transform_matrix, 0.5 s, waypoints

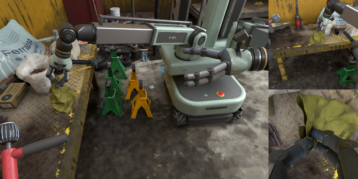R 334 -876 565, 11 -45 -88, -13 88 -47, 0, tips 0 -5 146, 12 4 147, -12 6 148. L 540 -370 759, -27 -95 -18, -96 28 0, 126, tips 0 75 145, 12 -74 147, -12 -74 147. Camera 916 -546 1024, -73 3 -68, 8 100 -4
right matrix: -0.985 -0.130 0.111 0.334 -0.167 0.875 -0.454 -0.876 -0.038 -0.466 -0.884 0.565; gripper: 0.000; thumb: 0.000 -0.005 0.146; index: 0.012 0.004 0.147; middle: -0.012 0.006 0.148
left matrix: -0.049 -0.961 -0.273 0.540 -0.170 0.278 -0.945 -0.370 0.984 0.000 -0.177 0.759; gripper: 0.126; thumb: 0.000 0.075 0.145; index: 0.012 -0.074 0.147; middle: -0.012 -0.074 0.147

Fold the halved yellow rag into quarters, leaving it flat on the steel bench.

right matrix: -0.989 -0.049 0.139 0.346 -0.098 0.921 -0.377 -0.840 -0.109 -0.386 -0.916 0.618; thumb: 0.000 0.019 0.133; index: 0.012 -0.014 0.137; middle: -0.012 -0.014 0.138
left matrix: -0.050 -0.961 -0.273 0.541 -0.170 0.278 -0.946 -0.370 0.984 0.000 -0.177 0.759
